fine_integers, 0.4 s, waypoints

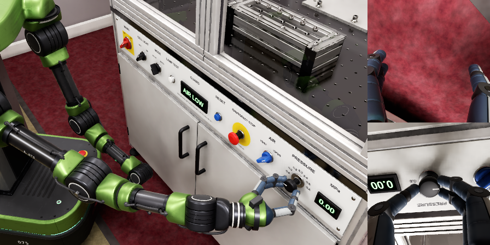R 956 -324 739, 71 70 0, -70 71 0, 28, tips 0 -23 146, 12 22 147, -12 21 147. L 421 -2 102, 11 -5 -99, -98 18 -11, 126, tips 0 75 145, 12 -74 147, -12 -74 147. Camera 785 -950 1492, -11 74 -67, 99 15 0
95631,-32410,73892,-6092,14852,6103,2801,0,-2348,14577,1152,2183,14677,-1151,2142,14733,42061,-220,10217,-19709,23798,-1677,12610,0,7519,14543,1152,-7410,14652,-1151,-7410,14652

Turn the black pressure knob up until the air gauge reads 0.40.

95818,-32204,73861,-6085,14858,6100,1063,0,-491,13864,1152,835,14175,-1151,606,14186,42058,-209,10219,-19713,23796,-1677,12610,0,7519,14542,1151,-7410,14652,-1152,-7410,14652
